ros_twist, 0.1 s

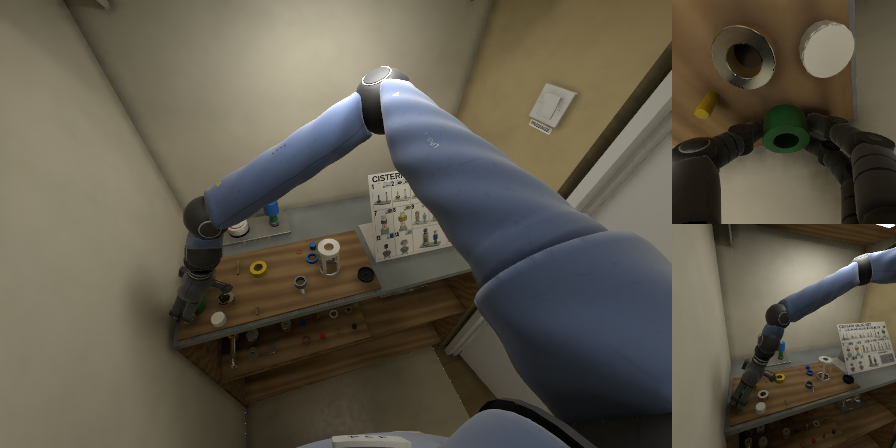R 579 316 857, 10 43 -90, -92 37 8, 47, tips 0 -35 177, 15 36 179, -15 34 179. Camera 137 -18 1538, 70 -14 -70, -19 -98 0

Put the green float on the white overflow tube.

twist: {linear: {x: 0.033, y: -0.009, z: 0.071}, angular: {x: 0.01, y: 0.03, z: -0.08}}
gripper: {position: 0.032}
thumb: {thumb_x: 0.000, thumb_y: 0.044, thumb_z: -0.012}
index: {index_x: 0.000, index_y: -0.027, index_z: -0.013}
middle: {middle_x: 0.000, middle_y: -0.037, middle_z: -0.012}
